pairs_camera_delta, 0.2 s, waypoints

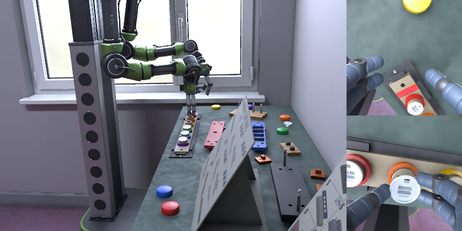R 82 -22 1718, 5 97 26, 11 25 -96, 28, tips 0 -23 144, 12 22 146, -12 22 146. L 154 -127 1887, 5 96 29, 71 17 -68, 49, tips 0 34 145, 12 -33 147, -12 -32 146. Base. Camera 557, -5 -95 -29

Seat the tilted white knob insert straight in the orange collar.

R: position x=+0 y=+0 z=+0 grip=-15 thumb thumb_x=+0 thumb_y=+10 thumb_z=-3 index index_x=+0 index_y=-11 index_z=-3 middle middle_x=+0 middle_y=-10 middle_z=-3 | L: position x=+0 y=+0 z=+0 rotation rx=+0.0 ry=+0.0 rz=-0.1 grip=+1 thumb thumb_x=+0 thumb_y=+0 thumb_z=+0 index index_x=+0 index_y=+0 index_z=+0 middle middle_x=+0 middle_y=+0 middle_z=+0 | base forward=+0 left=+0 turn_left=+0.0
